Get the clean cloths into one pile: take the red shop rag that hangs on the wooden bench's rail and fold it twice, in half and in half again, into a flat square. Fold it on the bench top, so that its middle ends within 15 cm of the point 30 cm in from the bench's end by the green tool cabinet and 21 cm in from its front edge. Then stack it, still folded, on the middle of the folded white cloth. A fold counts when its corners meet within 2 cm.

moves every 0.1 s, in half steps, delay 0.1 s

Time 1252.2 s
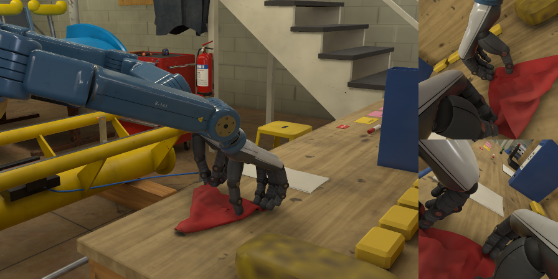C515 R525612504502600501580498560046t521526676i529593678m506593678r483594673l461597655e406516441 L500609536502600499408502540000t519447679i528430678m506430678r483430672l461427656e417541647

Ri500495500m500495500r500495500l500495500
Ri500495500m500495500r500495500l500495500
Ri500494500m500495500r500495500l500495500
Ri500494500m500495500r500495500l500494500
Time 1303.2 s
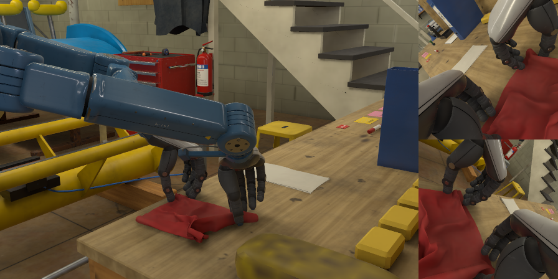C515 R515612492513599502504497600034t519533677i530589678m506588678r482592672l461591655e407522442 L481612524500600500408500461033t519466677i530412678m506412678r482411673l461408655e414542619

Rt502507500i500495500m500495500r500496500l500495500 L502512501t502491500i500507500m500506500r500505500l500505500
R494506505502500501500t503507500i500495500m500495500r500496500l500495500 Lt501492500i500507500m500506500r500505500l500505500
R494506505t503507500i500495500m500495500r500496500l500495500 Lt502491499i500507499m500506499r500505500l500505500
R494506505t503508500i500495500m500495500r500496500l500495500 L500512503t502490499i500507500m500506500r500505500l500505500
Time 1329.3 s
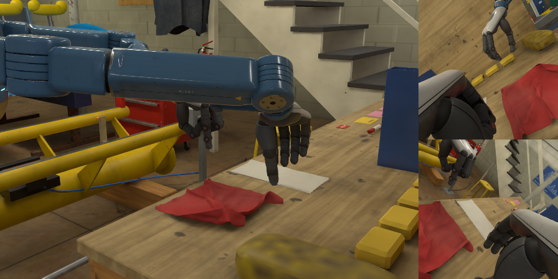C515 R536582487512598515526482595062t521525677i529609678m506608678r482609673l461612656e416518456 L496588561528594481422534552000t532435616i524428678m509439609r486443595l467446589e409525690

Rt557537490i503545493m500524503r499518502l498505499 Lt498502499i500503499
Rt573568468i506575475m500573493r496552496l492524494 Li500502500
Rt552589445i507571466m500595471r494577479l487540484 Li500501500
Rt502590436i505548468m501569472r494571468l487547475
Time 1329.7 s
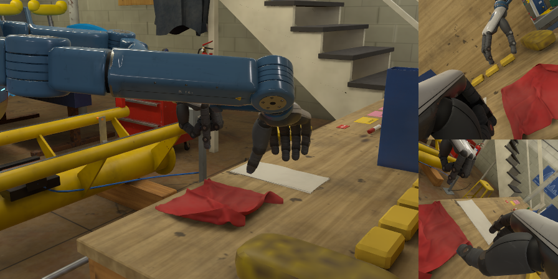C515 R536582487512598515527482595070t591573659i534669665m505660680r480645673l456627652e416518456 L496588561528594481422534552000t530437614i524432677m509438605r486443594l469445585e409525690

Rt477560457i503521481m501535474r497536479l491534477
Rt484523483i501507493m501507494r499514488l496517486
Rt499497504i495486514m500491508l498508491
Rt499478515i487445538m499434530r501469519l500493505
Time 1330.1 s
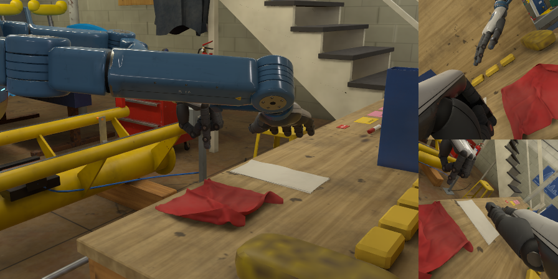C515 R536582487512598515527482595040t583646606i538702640m506712650r475699645l445669627e416518456 L496588561528594481422534552000t530437614i524432677m509438605r486443594l469445585e409525690

Rt484460519i487398540m500372503r505403521l507443522
Rt466444510i494387520m502370448r510365474l520394497
Rt456440494i499427502m503421433r509399433l521402458
Ri501469495r506456435l507445444
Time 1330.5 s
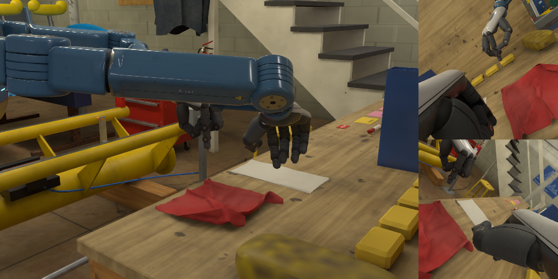C515 R536582487512598515526483595000t559598625i524589682m507569636r483576646l461585639e416518456 L496588561528594481422534552000t530437614i524432677m509438605r486443594l469445585e409525690

Rt481479492i499493498m501496488r501493471l506487464
Rt492492498i500495499m501500492r500499491l505499490
R495498504t495496498i500494498r500500494l502500493 L497498500
R492500501500504500500 L497500490498502499500
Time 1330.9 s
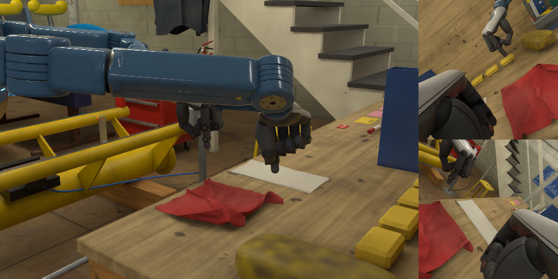C515 R536582487512598515526482595000t532565616i524572678m509561608r486557597l467554590e416518456 L496588561528594481422534552000t530437614i524432677m509438605r486443594l469445585e409525690

R486504499501508498500i500497499 L495504476497506498500
R477512494504512498500 L491512454496510495500
R470518491507518497500 L488516435493514493500
R465522490508522499500 L489520423490518493500
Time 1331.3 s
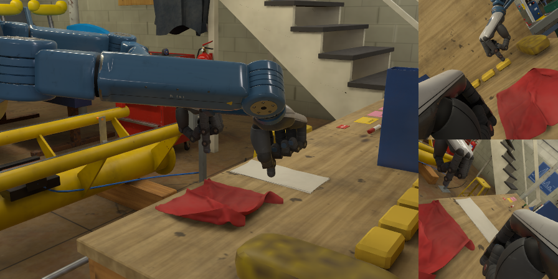C515 R534585486513598515533481592000t530563614i524568677m509562606r486557594l468555585e412519449 L496590553529593478426537556000t530437614i524432677m509438605r486443594l469445585e410528687

R463522490510522497500 L490522419490520493500e513536445
R463522493510522497500 L490524419490518490500e511534444
R463524493510522497500 L488522417490518490500e509542440
R463524493510522497500 L488522417489520492500e507546436
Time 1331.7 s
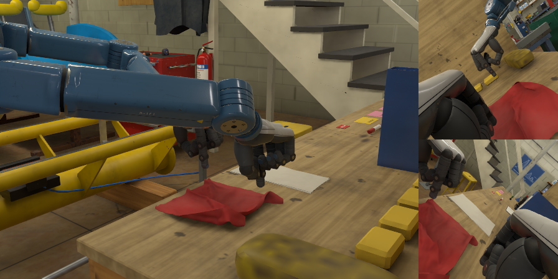C515 R527590484517597518548475584000t530563614i524568677m509562606r486557594l468555585e399521434 L494595535530590468436544563000t530437614i524432677m509438605r486443594l469445585e413534676

R463524490510524497500 L489522416489520492500e504540436
R463524490510524497500 L491522417487518491500e504540429
R464524491508522499500 L490522419487518491500
R466522493508520499500 L489520423490518490500
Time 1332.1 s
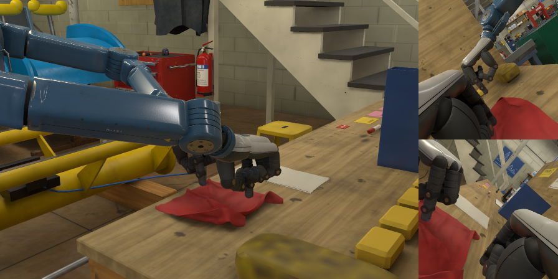C515 R520596482522595521561470573000t530563614i524568677m509562606r486557594l468555585e387522423 L493601515529586458449551569000t530437614i524432677m509438605r486443594l469445585e415541663

R469520495508518499500 L490518431490516493500
R476514495506514499500 L493514448492510494500
R484508498503508500500 L496508468494506495500
R490502503501504498500 L497502488
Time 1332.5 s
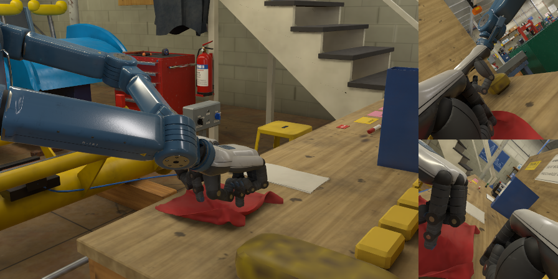C515 R515601480526594523570466563000t530563614i524568677m509562606r486557594l468555585e379523418 L492605501528582450459557571000t530437614i524432677m509438605r486443594l469445585e415545650

R495498504
L496496502498500499500
hold
hold
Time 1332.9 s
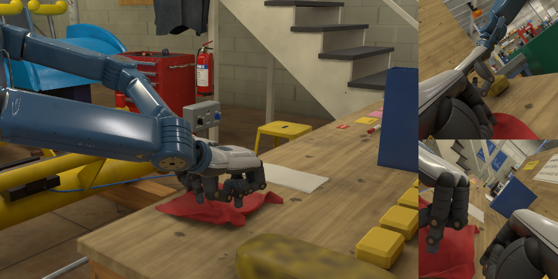C515 R514601480526594523570465562000t530563614i524568677m509562606r486557594l468555585e378523417 L492604500528581449460558571000t530437614i524432677m509438605r486443594l469445585e415547648

hold
R499498502
R500498503
hold
hold
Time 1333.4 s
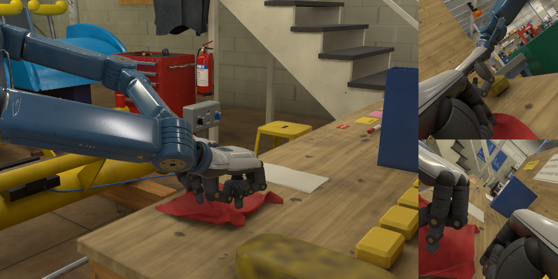C515 R514602480526594523570465562000t530563614i524568677m509562606r486557594l468555585e378523417 L492605500529581449460558571000t530437614i524432677m509438605r486443594l469445585e415547648

hold
R495504506 L497512500
R494512508 L497528500
R495516511 L496536502
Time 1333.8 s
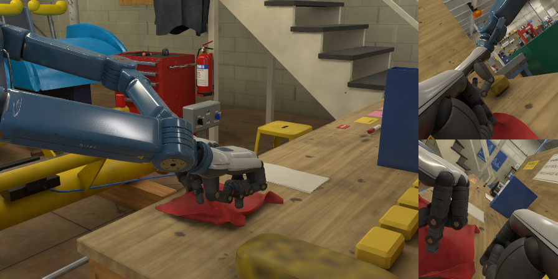C515 R514602480526594523570465562000t530563614i524568677m509562606r486557594l468555585e378524417 L492606500529581449460558571000t530437614i524432677m509438605r486443594l469445585e415548648

R495516511 L498532503
R495516506 L498522503
R499514502e515512511 L496510502
R500514500e515510511 L496506502
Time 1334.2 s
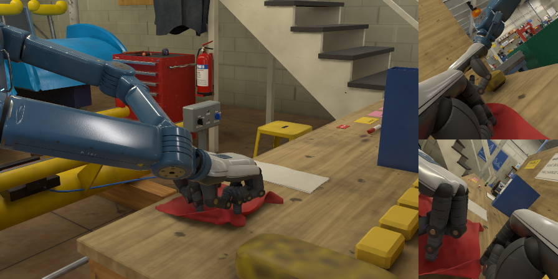C515 R514607482526594523570465562000t530563614i524568677m509562606r486557594l468555585e379526418 L492613500528581449460558571000t530437614i524432677m509438605r486443594l469445585e413553647

R500514500 L496506502
R501516498 Li500501500
R501516498 L499504502
R500512500
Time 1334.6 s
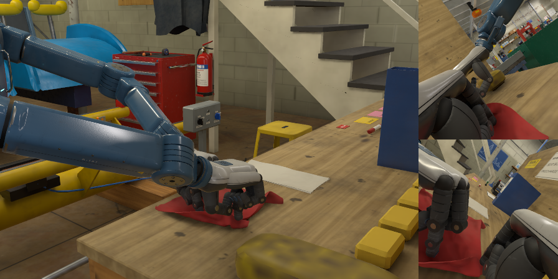C515 R515610481526594523570465562000t530563614i524568677m509562606r486557594l468555585e380527419 L492614500529581449460559571000t530437614i524431677m509438605r486443594l469445585e413554647

R500506500
R500506500
R500506500
hold
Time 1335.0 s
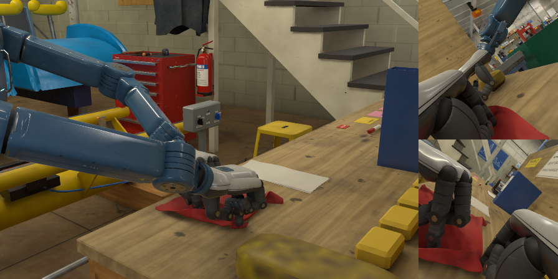C515 R515613481526594523570465562000t530563614i524568677m509562606r486557594l468555585e380529419 L492614500529581449460559570000t530437614i524432677m509438605r486443594l469445585e413554646

hold
R504500495
R507500487
R509500484
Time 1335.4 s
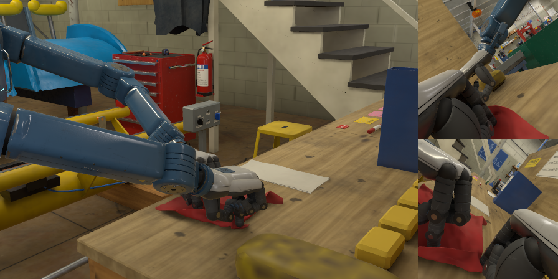C515 R515613480526594523570465562000t530563614i524568677m509562606r486557594l468555585e381530420 L492614500529581449460559570000t530437614i524432677m509438605r486443594l469445585e413554646

R508500486
R509500487i500501500
R509500487
R509500484
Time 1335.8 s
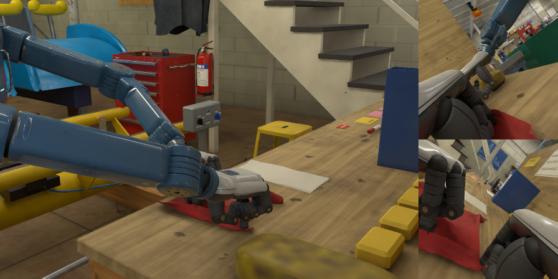C515 R518613477526594523570465562000t530563614i524568677m509562606r486557594l468555585e382531420 L492614500529581449460559570000t530437614i524432677m509438605r486443594l469445585e413554646

R509500484i500498500e511520513
R509500484i500497499
R508500486i500498499
R509500484i500500499
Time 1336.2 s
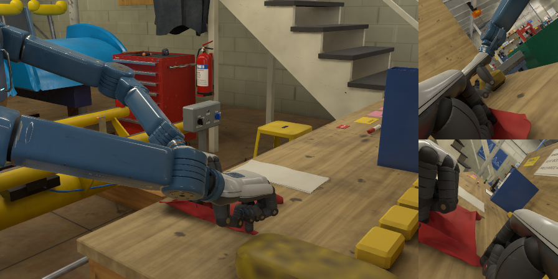C515 R520613474526594523570465562000t530563614i525567676m509562606r486557594l468555585e383533422 L492614500529581449460559570000t530437614i524432677m509438605r486443594l469445585e413554646

R508500486i500501500
R504500491i500499500
Ri500497499
Ri501495498
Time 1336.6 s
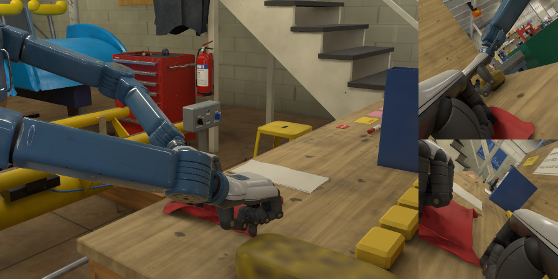C515 R522613471526594523570465562000t530563614i525566676m509562606r486557594l468555585e384534423 L492614500529581449460559570000t530437614i524432677m509438605r486443594l469445585e413554646

Ri501495498
Ri501495498
Ri501496498
Ri501496498
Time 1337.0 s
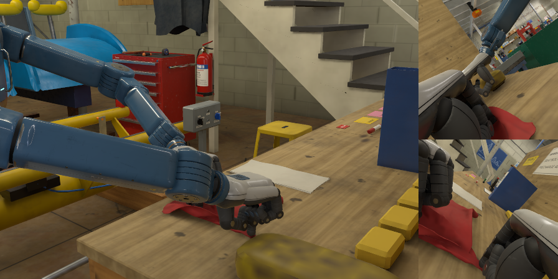C515 R522613471526594523570465562000t530563614i526561674m509562606r486557594l468555585e384534423 L492614500529581449460559570000t530437614i524432677m509438605r486443594l469445585e413554646

hold
Ri500497499
hold
Ri500497499
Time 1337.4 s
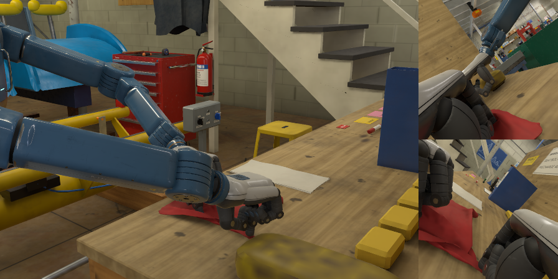C515 R522613471526594523570465562000t530563614i527558672m509562606r486557594l468555585e384534423 L492614500529581449460559570000t530437614i524432677m509438605r486443594l469445585e413554646

hold
L496494502
Ri500499499 L498482503
L500464503
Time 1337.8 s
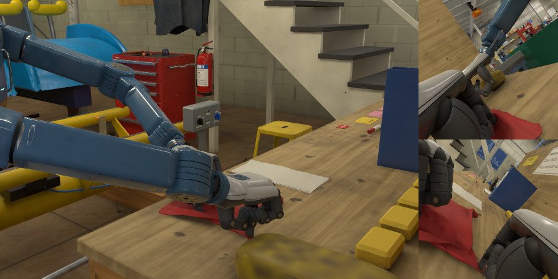C515 R522613471526594523570465562000t530563614i526557672m509562606r486557594l468555585e384534423 L492613500529581449460559571000t530437614i525433677m509438605r486443594l469445585e413554646

Ri500501500 L504452505500498500500
L519456514498490499500
L541468525498482496500
Ri500499500 L557480531498476496500
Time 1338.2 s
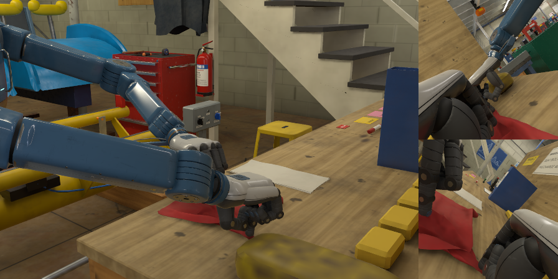C515 R522613470526594523570465562000t530563614i526558672m509562606r486557594l468555585e383534422 L496605502532581450457559568000t530437614i525433676m509438605r486443594l469445585e414551649

L568486536497472493500
L572488540497470493500e474564479
L572490540496470492500e475560470
L569494535496472492500
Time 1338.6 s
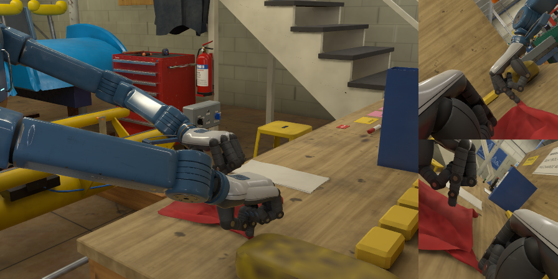C515 R522613470526594523570465562000t530563614i526557672m509562606r486557594l468555585e383534422 L512601510544579457446562557000t530437614i525433676m509438605r486443594l469445585e410561648

L564502531497476493500
L560510526499480494500e489518453
Ri500501500 L558514522499484494500e499498453
L558516522499486494500e502492452
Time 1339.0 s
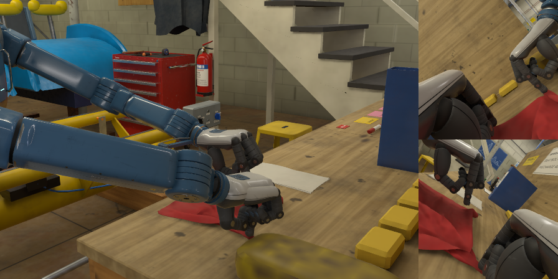C515 R522613470526594523570465562000t530563614i526557672m509562606r486557594l468555585e383534422 L527602517552577463440564548000t530437614i525433676m509438605r486443594l469445585e407567642

L555516520498486496500e501492447
Ri499501501 L552514517498488496500e499492443
L542512513499490494500e496494440
L527516510501492496500e493500448
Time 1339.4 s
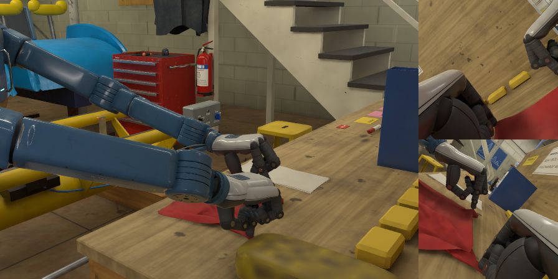C515 R522613470526594523570465562000t530563614i526557672m509562606r486557594l468555585e383534422 L539606521557575467437566542000t530437614i525433676m509438605r486443594l469445585e408565634

L512516501e491506454
L504518498e490508456
Ri499501500 L502516497e490506456
Ri499502500 L503516500e490504456
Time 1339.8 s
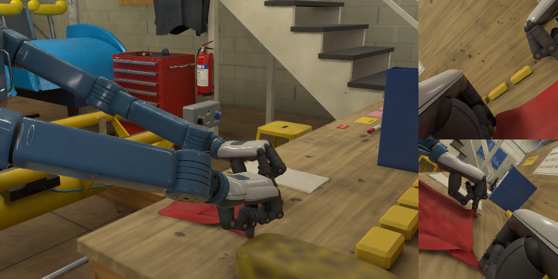C515 R522613470526594523570465562000t530563614i526558673m509562606r486557594l468555585e383534422 L543611521558575468437566541000t530437614i525433676m509438605r486443594l469445585e407565628

Ri499502501 L501516498e490504456
Ri499502501 L500510497e490502459
L499510502e491502464
L498510503i500499500
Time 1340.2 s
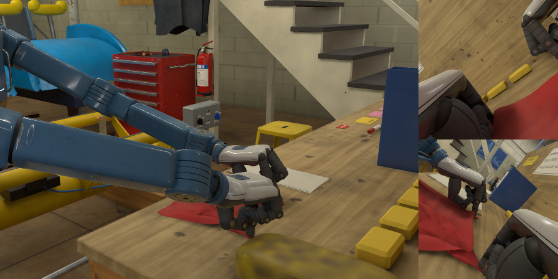C515 R522613470526594523570465562000t530563614i526559673m509562606r486557594l468555585e383534422 L544613520559574468437567540000t530437614i524432677m509438605r486443594l469445585e406565623

L498510503
hold
Li500498501
hold
R496500495
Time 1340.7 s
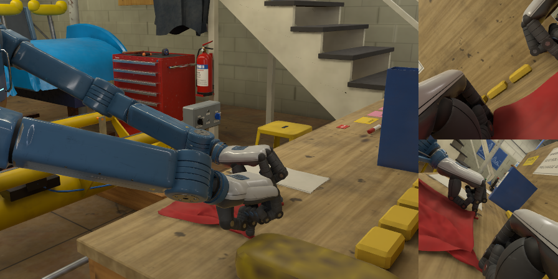C515 R522613470526594523570465562000t530563614i526559673m509562606r486557594l468555585e384534423 L544613520559574468437567540000t530437614i525432677m509438605r486443594l469445585e406565622

R491500489 Li500501500
R489500485i500499500
R488500486i500498499 Li500503499
R488500486
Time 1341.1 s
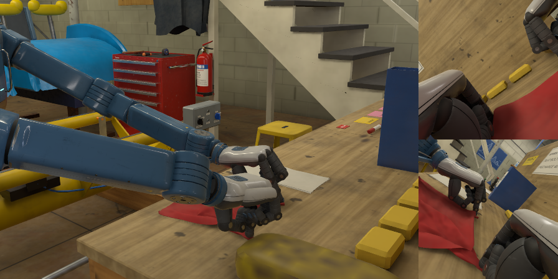C515 R521613468526594523570465562000t530563614i526561674m509562606r486557594l468555585e382534422 L544614520559574468437567540000t530437614i524429678m509438605r486443594l469445585e406565622

R488500486i501494497
R486500485i501495498 Li501505498
R487502483
R489502485
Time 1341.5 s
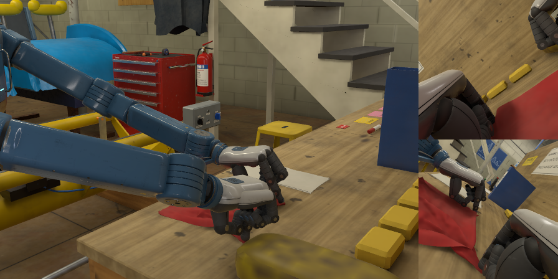C515 R519613465527594523570465562000t530563614i526557672m509562606r486557594l468555585e380534420 L544614520559574468437567540000t530437614i524429678m509438605r486443594l469445585e406566622

R488500486i500498499 Li501506498
R488502486i500498499
R489502485i500499500 Li501507498
hold
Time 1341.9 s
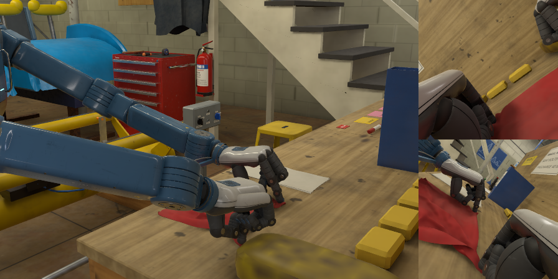C515 R517613462527594523570465562000t530563614i526558673m509562606r486557594l468555585e378534419 L544614520559574468437567540000t530437614i524429678m509438605r486443594l469445585e406566622

R495502496i500499500 Li501508498
Ri500500499 Li501509497
Ri500499499
Ri499502500
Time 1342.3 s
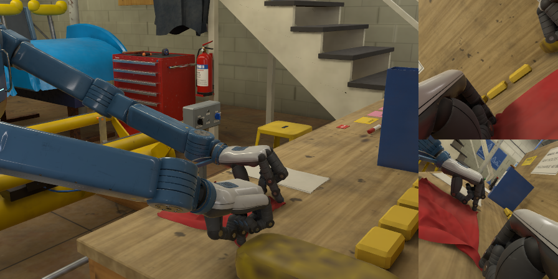C515 R516613460527594523570465562000t530562614i526561674m509562606r486557594l468555585e377534418 L544614520559574468438567540000t530437614i524430677m509438605r486443594l469445585e406566622

R497500500i500499500 Li501509497
R497494500
R499490502i500497499
R499484502i499501500
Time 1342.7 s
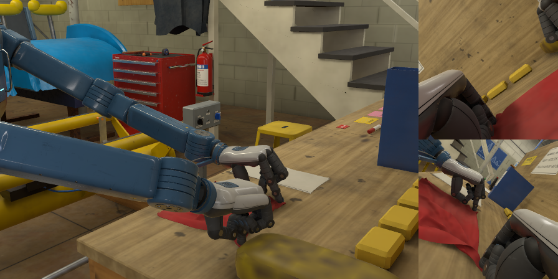C515 R516613460526594523570465562000t530563614i526562674m509562606r486557594l468555585e377534418 L544614520559574468438567540000t530437614i524431677m509438605r486443594l469445585e406566622

R498480503i499505502 Li502509497
R500468507i499507503
R502456514 Li502510496
R503448517i500502501
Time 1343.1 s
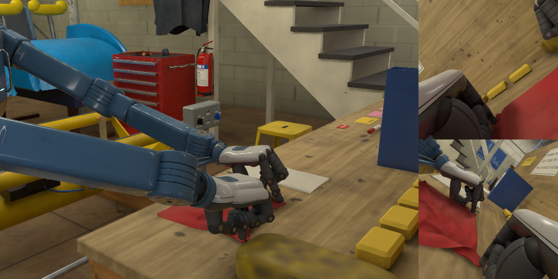C515 R516609461526594523570465562000t530563614i525566676m509562606r486557594l468555585e376532417 L544613520559574468438567540000t530437614i525431677m509438605r486443594l469445585e406565622

R502452514 Li501509497
R501468508 Li500506498
Li500506498
Li501508497
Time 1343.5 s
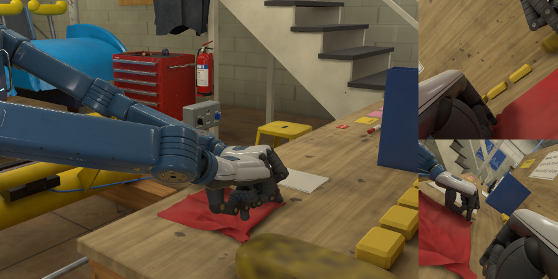C515 R517600463527594522570465562000t530563614i525567677m509562606r486557594l468555585e376529416 L544613520559574468438567540000t530437614i524432677m509438605r486443594l469445585e406565622

hold
hold
hold
R496504526
